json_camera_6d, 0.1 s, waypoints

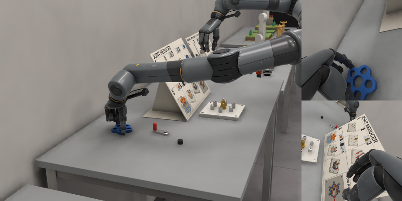R 276 -244 1798, 3 95 31, -81 20 -55, 25, tips 17 26 124, 25 68 125, 6 67 125, -13 40 67. L -120 100 1455, 4 95 31, 41 26 -87, 50, tips 16 -1 124, 28 -91 125, 6 -44 70, -13 -40 62. Camera 1373, -3 -95 -31
{"right": {"position": [0.276, -0.244, 1.798], "rotation": [0.590, 0.229, -0.774, -0.807, 0.205, -0.554], "gripper": 0.025, "thumb": [0.017, 0.026, 0.124], "index": [0.025, 0.068, 0.125], "middle": [0.006, 0.067, 0.125], "ring": [-0.013, 0.040, 0.067]}, "left": {"position": [-0.120, 0.100, 1.455], "rotation": [0.912, -0.157, 0.379, 0.408, 0.264, -0.874], "gripper": 0.050, "thumb": [0.016, -0.001, 0.124], "index": [0.028, -0.091, 0.125], "middle": [0.006, -0.044, 0.070], "ring": [-0.013, -0.040, 0.062]}}

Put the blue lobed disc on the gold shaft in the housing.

{"right": {"position": [0.276, -0.244, 1.798], "rotation": [0.590, 0.229, -0.774, -0.807, 0.205, -0.554], "gripper": 0.025, "thumb": [0.017, 0.026, 0.124], "index": [0.026, 0.068, 0.125], "middle": [0.006, 0.068, 0.124], "ring": [-0.013, 0.040, 0.067]}, "left": {"position": [-0.120, 0.101, 1.455], "rotation": [0.912, -0.159, 0.379, 0.409, 0.275, -0.870], "gripper": 0.036, "thumb": [0.018, -0.017, 0.124], "index": [0.027, -0.075, 0.126], "middle": [0.006, -0.044, 0.069], "ring": [-0.013, -0.040, 0.061]}}
